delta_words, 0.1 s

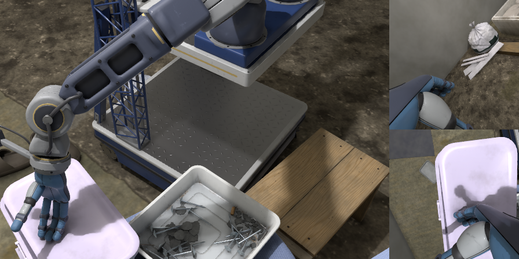R -280 655 401, -29 44 -85, 14 90 42, 81, tips 13 -11 103, 18 88 105, 4 90 105, -10 90 102. L 705 527 1015, 0 100 0, -80 0 60, 81, tips 13 10 103, 18 -89 104, 3 -89 105, -11 -90 102. Camera 1321, 0 71 70, 100 0 0

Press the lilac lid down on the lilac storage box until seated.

R left 2 down 1 near 2 tipaway 0t500499500i500501500m499502499r500500501 L right 0 tipaway 0
